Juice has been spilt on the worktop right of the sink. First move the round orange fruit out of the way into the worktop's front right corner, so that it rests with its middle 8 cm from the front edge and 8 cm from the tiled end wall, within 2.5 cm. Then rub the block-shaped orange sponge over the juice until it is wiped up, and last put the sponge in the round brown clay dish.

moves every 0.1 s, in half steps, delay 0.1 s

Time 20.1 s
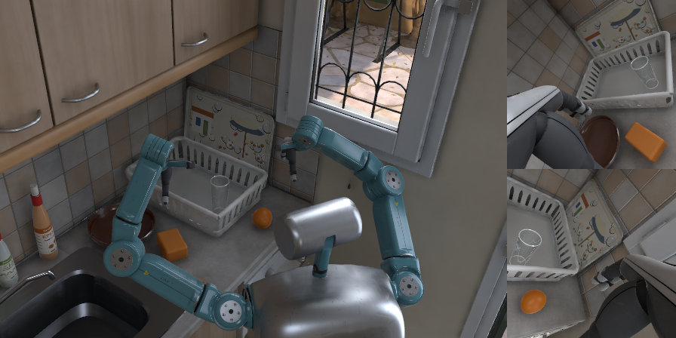C535 R541746610500600500482500598096t515488623i521606624m504606625e607736578 L449740570500600500519500402096t515512623i521394624m504394625e431750511

hold
R496510503502502501500
R491526509504504500500e506500501
R481552517506508501500e507496499
R469578527511510501500e499508506
R462598533513514502500
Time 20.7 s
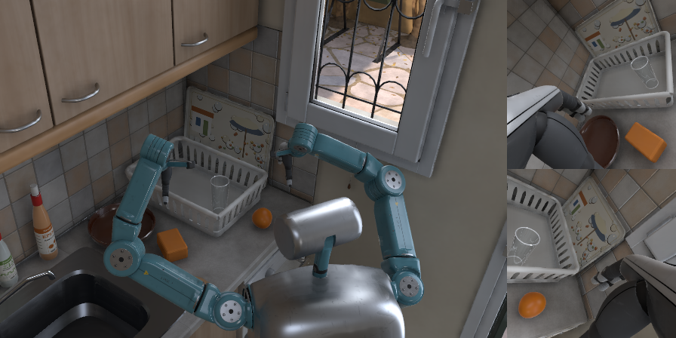C535 R537757614500600505487495599096t515488623i521606624m504606625e608737578 L449739570500600500519500402096t515512623i521394624m504394625e431750511

R461604535514516502500
R461602535515516501500
R458598535517516502500
R464598534514512502500
R476600531511508501500
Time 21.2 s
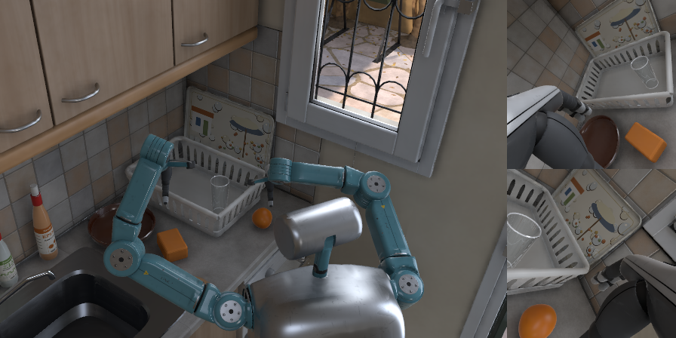C535 R527784624500598518501482598096t515488623i521606624m504606625e599748583 L449740570500600500519500402096t515512623i521394624m504394625e431750511

R489584523504506500500
R496558513502502501500
R500530509
R501512503
hold
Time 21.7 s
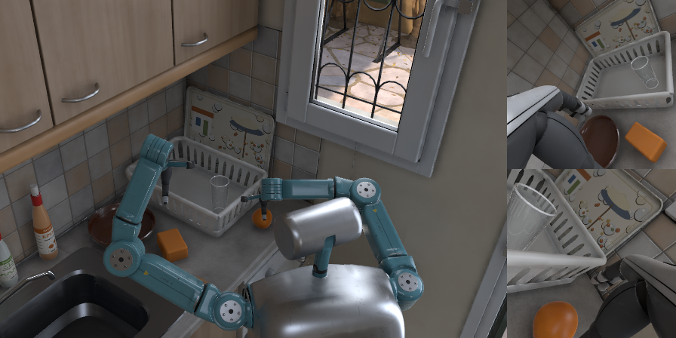C535 R525798628501598521503479598096t515488623i521606624m504606625e597755585 L449739570500600500519500402096t515512623i521394624m504394625e431750511

R500500500
hold
R501508503
R502522505
R500544509
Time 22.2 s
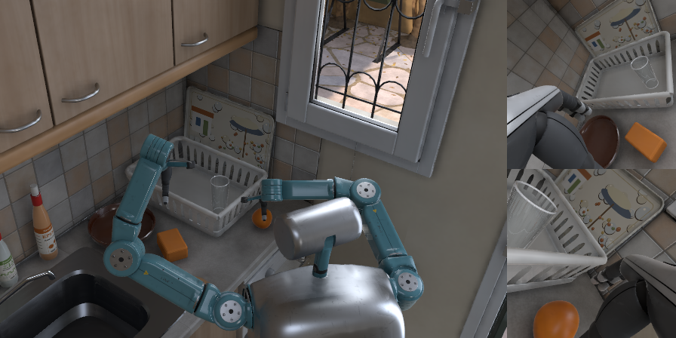C535 R525800628501598521503479598096t515488623i521606624m504606625e597756586 L449740570500600500519500402096t515512623i521394624m504394625e431750511

R498564513
R498566514
R500556513m500499500
R502542510t500504501i500495501m500495500
R501532507
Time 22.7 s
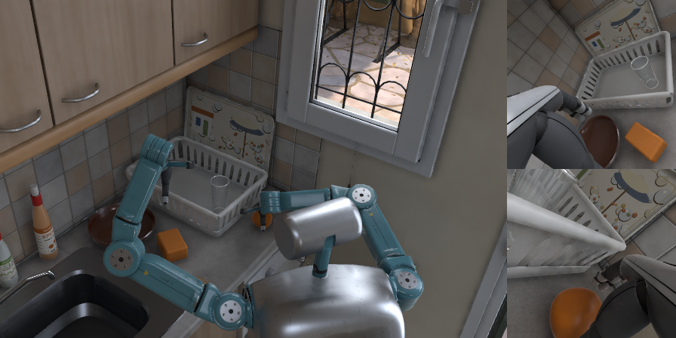C535 R525815632501598521503479598096t515489623i521605625m504605625e597764588 L449740570500600500519500402096t515512623i521394624m504394625e431750511

R500520504i500496501m500495500
R499510502t500505501i500498501m500499500
Rt500502500i500499500m500499500
Rt500501500i500499500
Rt500505500i500495500m500494500
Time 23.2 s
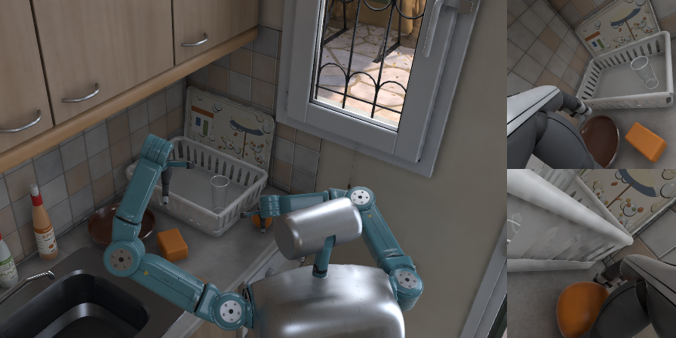C535 R525818632501598521503479598091t515494624i521599626m504601625e596765588 L449740570500600500519500402096t515512623i521394624m504394625e431750511

Rt500511500i500490500m500488500
Rt500512500i500489500m500488500
Rt500511500i500491499m500488500
Rt500498500i500491500m500489500
Rt500503500i500499500m500499500
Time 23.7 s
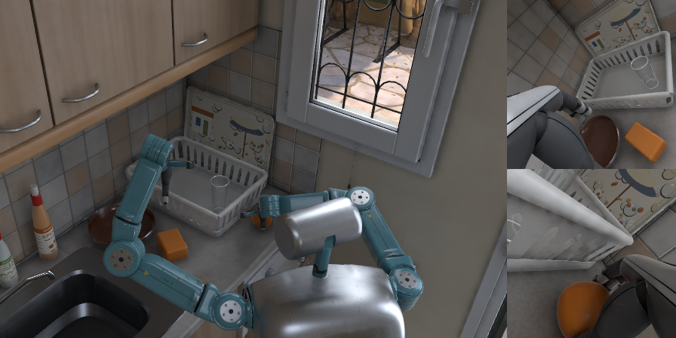C535 R525818632501598521503479598067t515505625i521587625m504585625e596765588 L449740570500600500519500402096t515512623i521394624m504394625e431750511

Rt500513500i500496501m500500499
Rt501525498i500493500m500500499
Rt501523498i500489499m500496499
Rt501521498i499485499m500492499
Ri499483499m500490499
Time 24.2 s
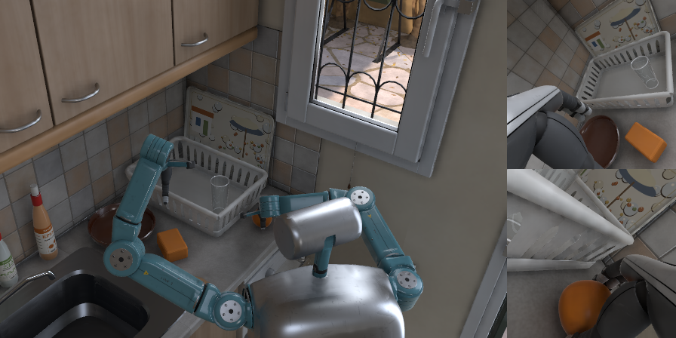C535 R525818632501598521503479598063t515509624i522588625m504587625e596765588 L449740570500600500519500402096t515512623i521394624m504394625e431750511

hold
Rt501520498
hold
hold
R500496500
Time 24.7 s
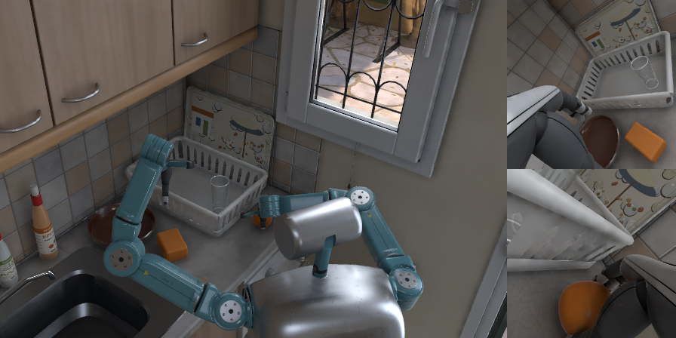C535 R525818632501598521503479598062t515509624i521587625m504585625e596765588 L449740570500600500519500402096t515512623i521394624m504394625e431750511

hold
hold
R500496500
R500484500
R500472500
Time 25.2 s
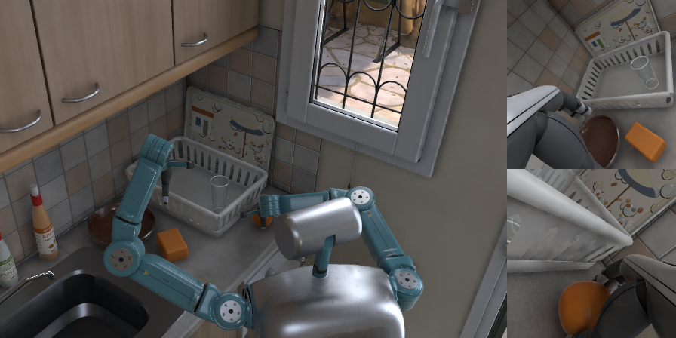C535 R525816632501598521503479598062t515509624i521587625m504585625e596765588 L449740570500600500519500402096t515512623i521394624m504394625e431750511

R498464499
R498464499
R498478499
hold
hold
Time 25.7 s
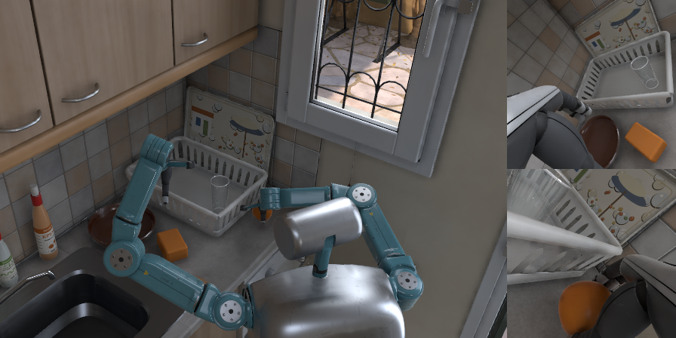C535 R525810632501598521503479598062t515509624i521587625m504585625e596762587 L449740570500600500519500402096t515512623i521394624m504394625e431750511

hold
hold
R509500509500498500500
R522502524500494500500
R537502547500488500500
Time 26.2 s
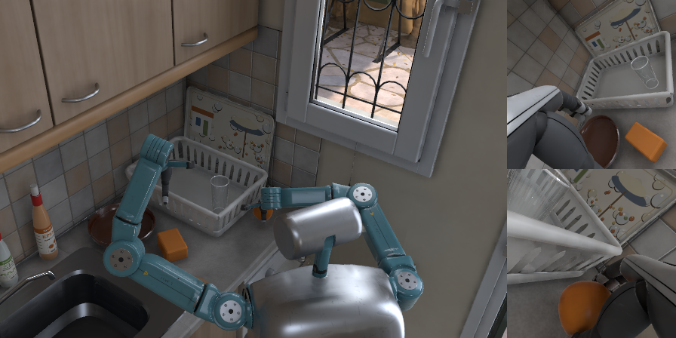C535 R526810634500598521502479598062t515509624i521587625m504585625e597762587 L449740570500600500519500402096t515512623i521394624m504394625e431750511

R548504561500484500500
R560502573500482500500
R565502576500480500500
R558506568500484500500
R544512552502488501500
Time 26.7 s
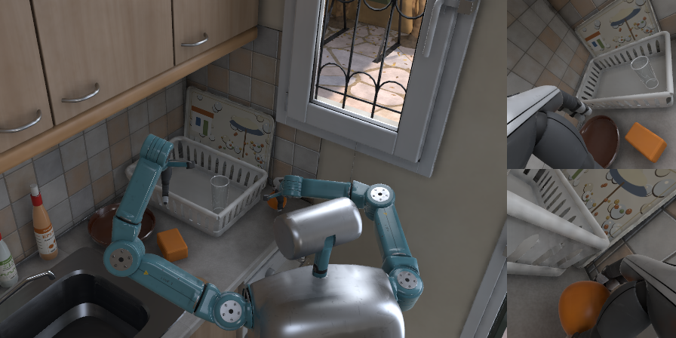C535 R541812653497598520486480597062t515509624i521587625m504585625e614765591 L449740570500600500519500402096t515512623i521394624m504394625e431750511

R532518540
R525524530500498500500
R515522519
R505518509
R499510502
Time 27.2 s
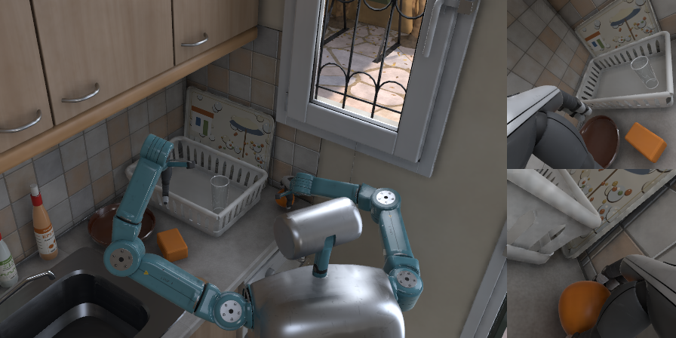C535 R547817660497598520483480596062t515509624i521587625m504585625e618768591 L449740570500600500519500402096t515512623i521394624m504394625e431750511

hold
hold
R500498500
Rt500515499i499489500m501495500
Rt500505500i500496500m500498500
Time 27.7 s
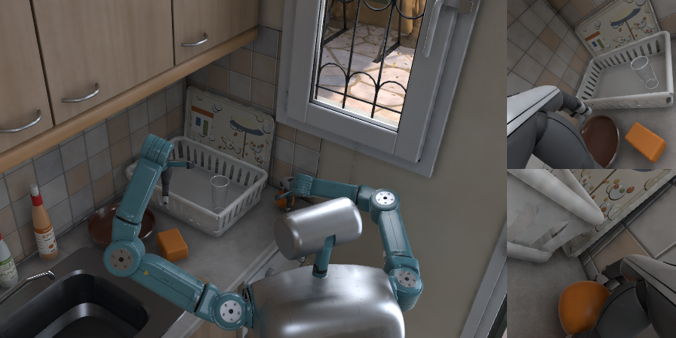C535 R547818660497598520483479596062t515509624i521587625m504585625e617769592 L449740570500600500519500402096t515512623i521394624m504394625e431750511

Rt500499500i500501500m500501500
Rt500499500i500501500m500501500
Rt500499500i500502500m500502500
Rt500499500i500502500m500502500
Rt500495500i500505500m500506500
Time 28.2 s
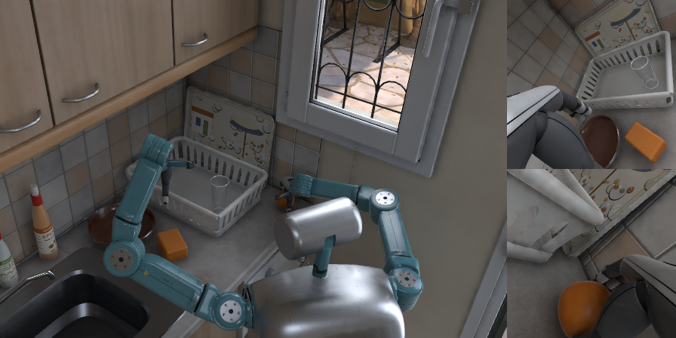C535 R547818660497598520483479596068t515506624i521590626m504588625e617769592 L449740570500600500519500402096t515512623i521394624m504394625e431750511

R500500500t500488500i500509500m500511500
Rt500488500i500509500m500509500
Rt500494500i500504500
R501500498t500498500i500502500m500503500
R502488496t500499500i500502500m501503500
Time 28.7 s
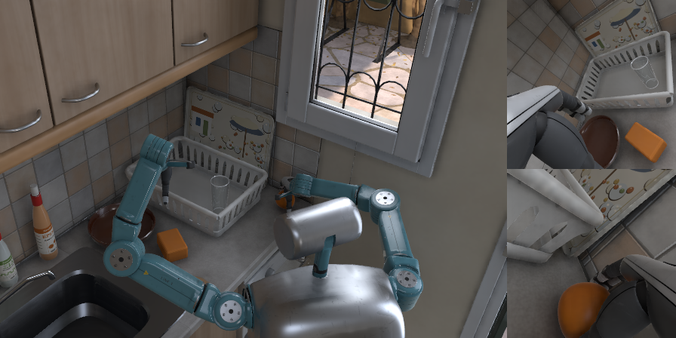C535 R547818660497598520483479596089t515494625i522599626m504598625e617769592 L449740570500600500519500402096t515512623i521394624m504394625e431750511

R501470494
R501444489
R502424483m500501500
R499416470
R495420455
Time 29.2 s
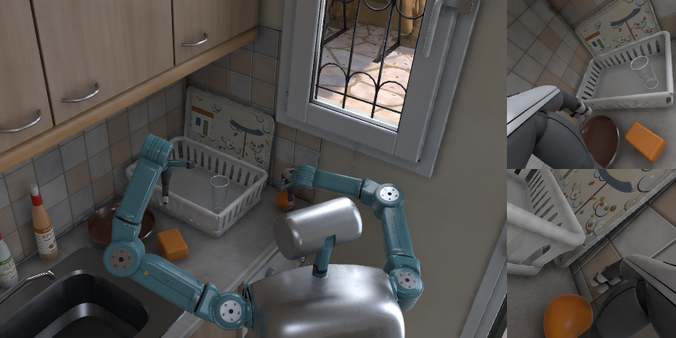C535 R547802656496598521483479596094t515493624i522602626m504601625e619761590 L449740570500600500519500402096t515512623i521394624m504394625e431750511

R485432439
R477446433
R478462445
R484474464
R493488483
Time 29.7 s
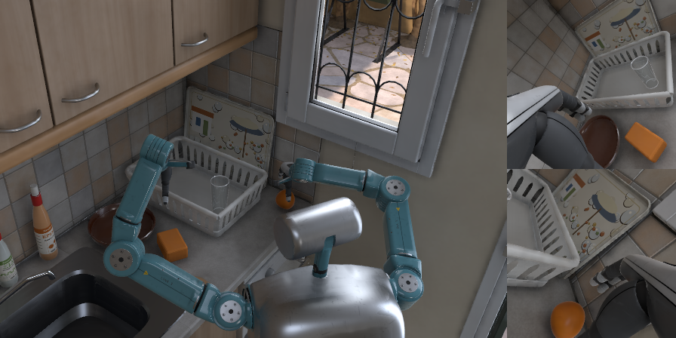C535 R542789642497598521483479596094t515493624i522602626m504601625e619752587 L449740570500600500519500402096t515512623i521394624m504394625e431750511

R498496495
hold
hold
hold
hold
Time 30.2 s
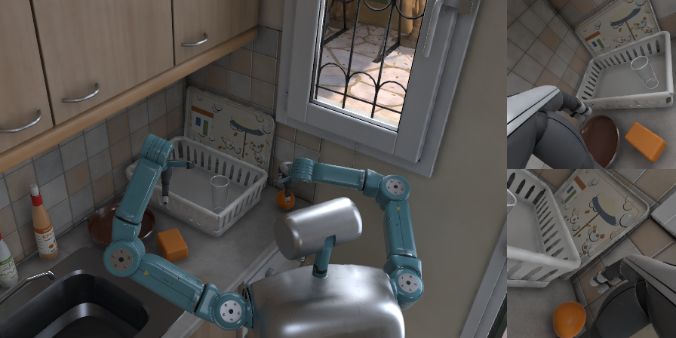C535 R542788641497598520483479596094t515493624i522602626m504601625e619752587 L449740570500600500519500402096t515512623i521394624m504394625e431750511

R499502502
hold
hold
hold
L500502500500502500500
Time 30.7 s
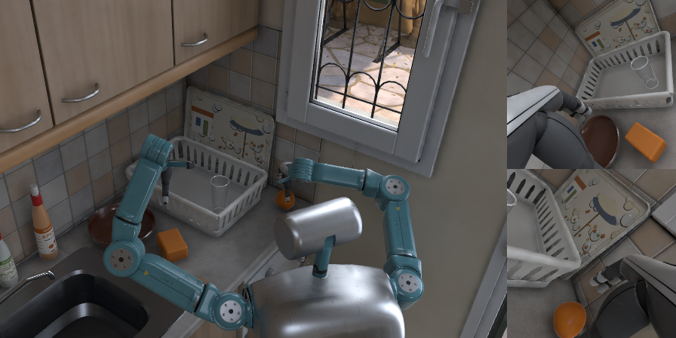C535 R542789641497598520483479596094t515493624i522602626m504601625e619752587 L449740570500600500519500402096t515512623i521394624m504394625e431750511

L499508506497508501500
L502522514492518503500
L502536523487530505500
L502550532484540506500e498514513
L501564538485552504500e496520513
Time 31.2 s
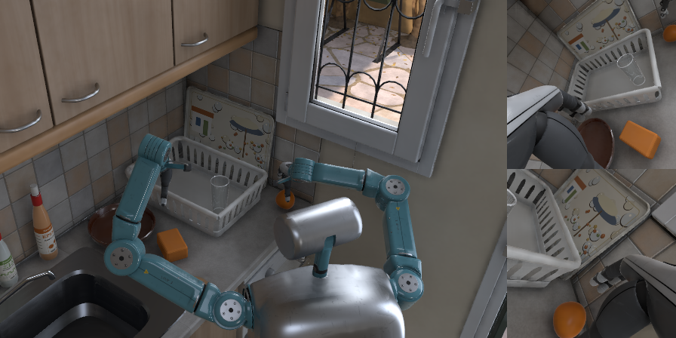C535 R542789641497598520483479596094t515493624i522602626m504601625e619752587 L449747574496600492498491400096t515512623i521394624m504394625e431752513

L500576542486560502500e495524515
L501586545487566498500e495526515
L502594546491566496500e495532520
L501598543495566491500e495534520
L501598540501562489500e495536515
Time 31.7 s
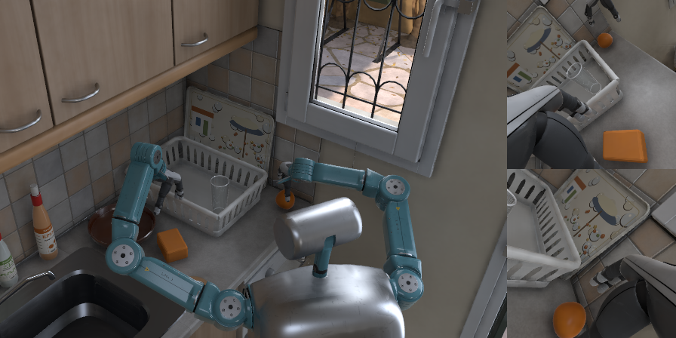C535 R542789641497598520483479596094t515493624i522602626m504601625e619752587 L449770586491599485442483420096t515512623i521394624m504394625e429760518

L500594538506556487500e496534513
L498588532511550487500e499530511
L498580528512542488500e497526507
L498568521511532490500e497524505
L498554517511522492500e497520505
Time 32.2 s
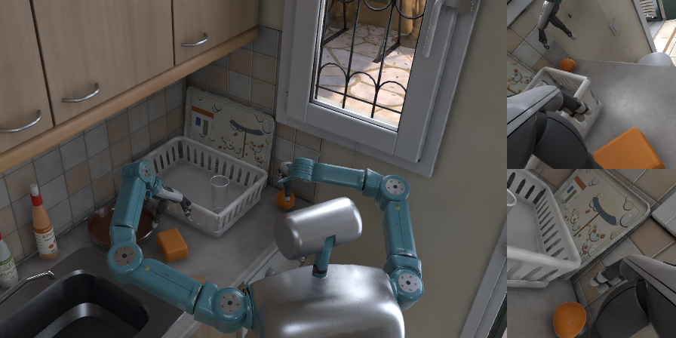C535 R542789641497598520483479596094t515493624i522602626m504601625e619752587 L449791594497600495414495449096t515512623i521394624m504394625e429766521

L499538511507514495500e498512504
L497520505504508497500
L499506502
hold
hold
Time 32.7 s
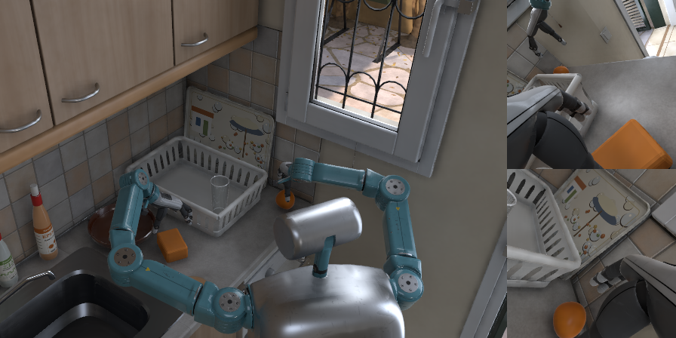C535 R542789641497598520483479596094t515493624i522602626m504601625e619752587 L449798596500600500410500457096t515512623i521394624m504394625e428769521

hold
L498512499
L496530500
L494552499
L492566498
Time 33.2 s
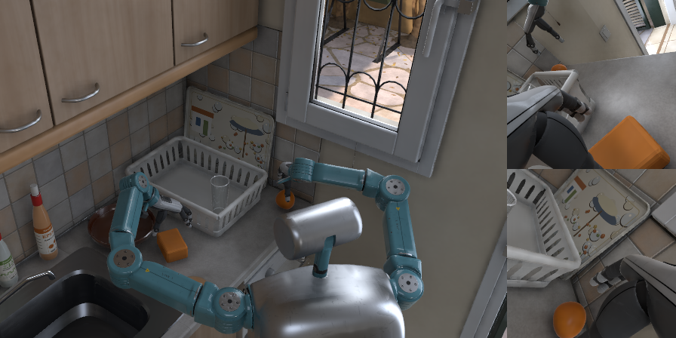C535 R542789641497598520483479596094t515493624i522602626m504601625e619752587 L448804596500600500410500457096t515512623i521394624m504394625e428772520

L495562497
L496550498t500498501i500502501m500503500
L501538498t500496501i500505501m500505500
L503528499t500496501m500505500
L501516498t500494501i500505500m500505500
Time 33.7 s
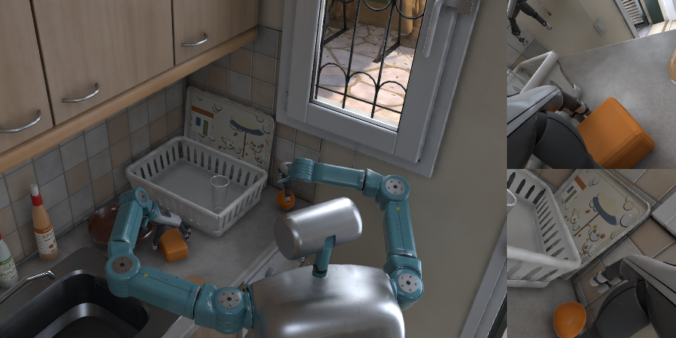C535 R542789641497598520483479596094t515493624i522602626m504601625e619752587 L448817596500600500410500457095t515509624i521399625m504398625e426776519

Lt500495501i500502501m500501500
Lt500485502i500508501m500504500
Lt500497500i500504500m500505500
Lt500494499i500509499m500510500
Lt500495499i500507499m500512500
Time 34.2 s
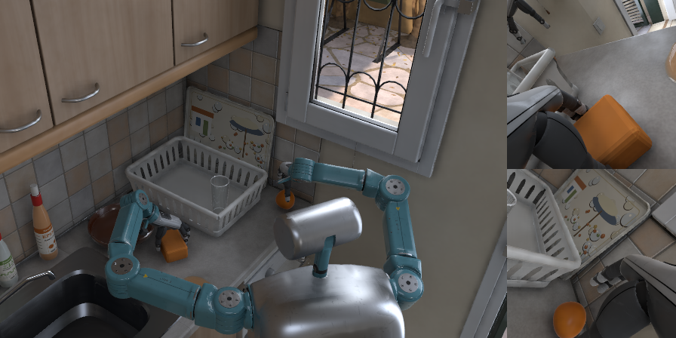C535 R542789641497598520483479596094t515493624i522602626m504601625e619752587 L448817595500600500410500457078t515498625i521406626m504404625e426777518

Lt500492499i500509499m500510500
Lt500493500i500505500m500503500
Lt501480499i500513500m500507499
L500498500t502468495i500521498m500512498
L500486500
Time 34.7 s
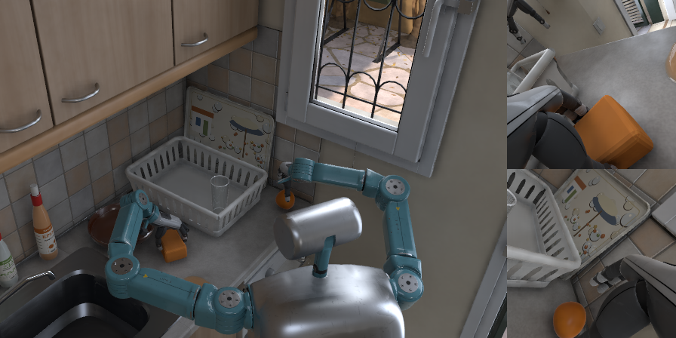C535 R542789641497598520483479596094t515493624i522602626m504601625e619752587 L448817595500600500410500457048t516482624i521421625m504417625e426777518

L502472501t501482496i500514498m500511499
L502466501t500493499i500508499m500509500
L500468500t499498500i500505499m500507500
L498480499t499500500i500504500
Lt499499500i500503500m500504500
